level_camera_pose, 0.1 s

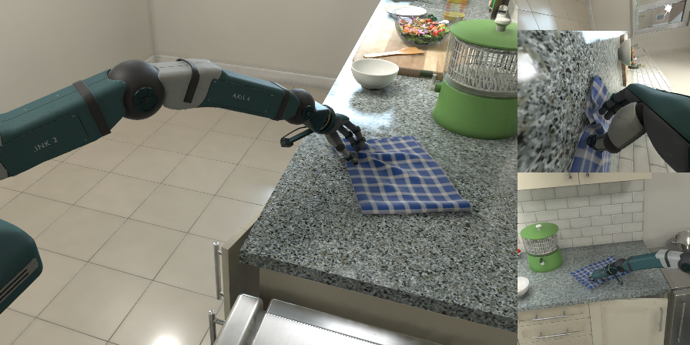R 240 593 995, 62 77 -16, 33 -8 94, 42, tips 15 18 124, 21 75 125, 4 75 125. Camera 1523, 0 55 84, 100 -1 0
R560648499562577484533492594042t500500500i500500500m500500500

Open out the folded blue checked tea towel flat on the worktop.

R560643500564575485533491594029t501512498i500492499m500496499
